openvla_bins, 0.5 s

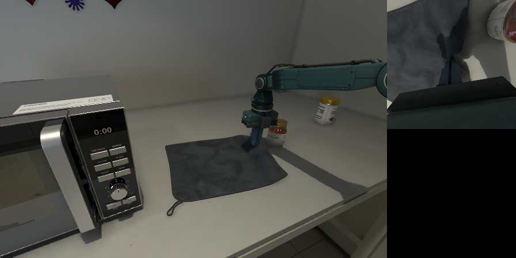R 230 47 678, 0 89 46, 98 -9 18, 4. Camera 406, 0 -89 -46

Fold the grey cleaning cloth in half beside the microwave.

101 106 107 128 128 128 0
